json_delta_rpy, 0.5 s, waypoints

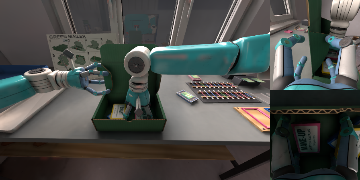R 410 -11 752, 0 0 -100, 72 69 0, 126, tips 0 -73 123, 73 0 123, 0 73 123, -73 0 123. L 476 108 881, 18 -98 -4, -67 -15 73, 65, tips 0 40 123, 39 0 123, 0 -39 123, -51 0 123. Base. Head 0 35. Camera 164 0 1042, 82 0 -57, 0 -100 0

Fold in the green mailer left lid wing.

{"right": {"position": {"x": -0.8, "y": -0.4, "z": -6.0}, "rotation": {"roll": 0.4, "pitch": -0.2, "yaw": 0.4}, "grip": 0.93, "thumb": {"thumb_x": 0.0, "thumb_y": 5.7, "thumb_z": 2.0}, "index": {"index_x": -5.0, "index_y": 0.0, "index_z": 1.0}, "middle": {"middle_x": 0.0, "middle_y": -3.8, "middle_z": 1.4}, "ring": {"ring_x": 5.8, "ring_y": 0.0, "ring_z": 1.5}}, "left": {"position": {"x": -0.9, "y": 10.2, "z": 0.4}, "rotation": {"roll": 0.2, "pitch": 0.1, "yaw": 0.2}, "thumb": {"thumb_x": 0.0, "thumb_y": -0.2, "thumb_z": 0.2}, "index": {"index_x": -0.3, "index_y": 0.0, "index_z": 0.1}, "middle": {"middle_x": 0.0, "middle_y": -0.3, "middle_z": -0.1}, "ring": {"ring_x": 10.7, "ring_y": 0.0, "ring_z": 0.1}}, "base": {"forward": 0.2, "left": 0.0, "turn_left": 0.0}}
